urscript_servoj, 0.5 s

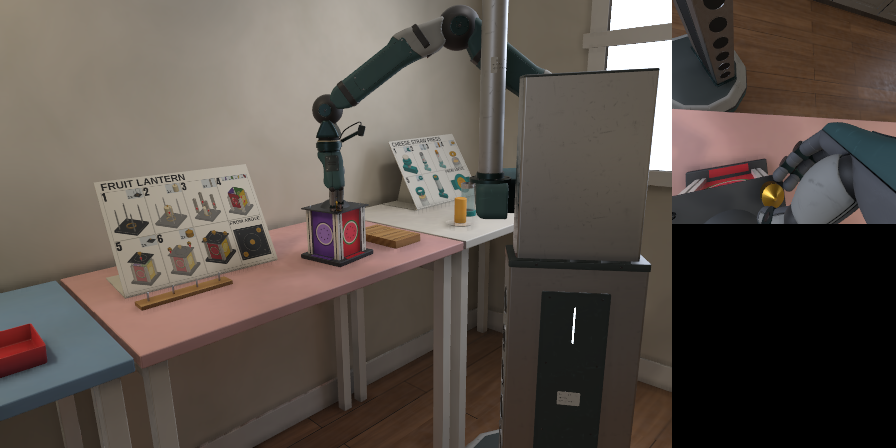R joints -95 41 84 55 -98, 44 555 181, 58 15 -80, -78 -18 -60, 29, tips 15 25 124, 21 69 125, 4 69 125. Torso joints 691. Base. Camera -1225 225 437, 94 25 -24, 25 -97 -4
servoj([-1.6642, 0.7106, 1.4637, 0.9614, -1.7152])
rq_move(178)
set_thumb([0.015, 0.025, 0.124])
set_index([0.021, 0.069, 0.125])
set_middle([0.004, 0.069, 0.125])
set_torso([0.691])
set_base([0.000, 0.000, 0.0000])

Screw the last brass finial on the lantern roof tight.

servoj([-1.6401, 0.6198, 1.6343, 0.8868, -2.7255])
rq_move(177)
set_middle([0.004, 0.069, 0.126])
set_base([0.000, 0.000, 0.0003])
